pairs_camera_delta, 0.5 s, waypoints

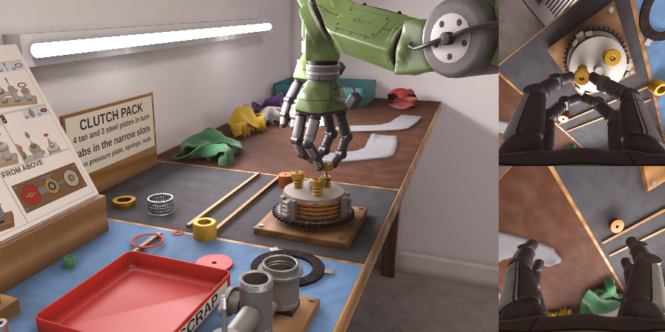R 148 -109 1194, 1 96 29, -81 18 -56, 126, tips 18 -74 147, 18 74 146, -18 74 146, -18 -74 147. L 133 -11 963, 1 95 30, -83 18 -53, 18, tips 19 16 146, 18 -18 146, -18 -7 142, -18 7 142. Base. Camera 391, -1 -96 -29

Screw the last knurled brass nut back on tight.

R: position x=+0 y=+0 z=+0 thumb thumb_x=+0 thumb_y=+0 thumb_z=+0 index index_x=+0 index_y=+0 index_z=+0 middle middle_x=+0 middle_y=-1 middle_z=+1 ring ring_x=+0 ring_y=+0 ring_z=+0 | L: position x=-1 y=+7 z=+1 rotation rx=-0.1 ry=+0.1 rz=+0.0 grip=-14 thumb thumb_x=+0 thumb_y=-9 thumb_z=-3 index index_x=+0 index_y=+13 index_z=-5 middle middle_x=+0 middle_y=+1 middle_z=-1 ring ring_x=+0 ring_y=-1 ring_z=-1
